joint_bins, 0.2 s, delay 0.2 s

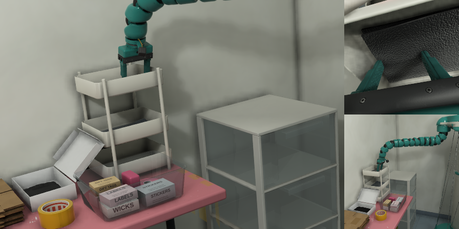R joints 38 30 -15 -1 -10 -25 40, 814 -412 326, 19 -20 -96, 71 71 0, 75. Torso joints 882. Camera 213 1314 679, 26 -93 -26, -97 -24 -10

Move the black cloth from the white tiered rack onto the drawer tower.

132 128 126 128 129 129 129 145 128
